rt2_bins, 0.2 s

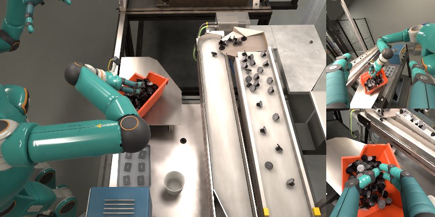R 495 -216 190, 72 -28 -63, -6 -94 34, 1, tips 0 -10 146, 12 5 146, -12 11 147. L 386 55 416, -16 -98 -7, -92 18 -36, 126, tips 0 75 145, 12 -74 147, -12 -74 147. Camera 100 -783 1016, 39 43 -82, 72 -70 -2

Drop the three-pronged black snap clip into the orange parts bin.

0 128 129 127 128 128 129 255 128 128 128 128 128 128 128 128 128 128 128 128 128 128 128 0 128 128 128 128 128 128 128 128 128
